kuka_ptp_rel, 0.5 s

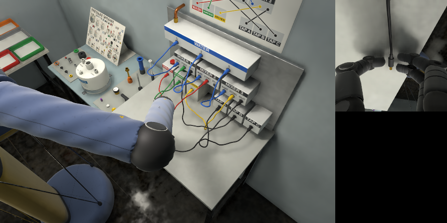R joints 78 59 -121 105 -48 -10 -65, 579 -401 818, -4 11 -99, -96 -29 0, 26, tips 0 -25 159, 15 23 160, -15 23 160. Torso joints 923. Base. Camera 254 -969 1961, 35 49 -80, 76 -64 -6

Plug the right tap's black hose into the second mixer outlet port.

PTP_REL {A1 -0.10, A2 -0.04, A3 0.00, A4 -0.06, A5 0.08, A6 -0.02, A7 -0.03}
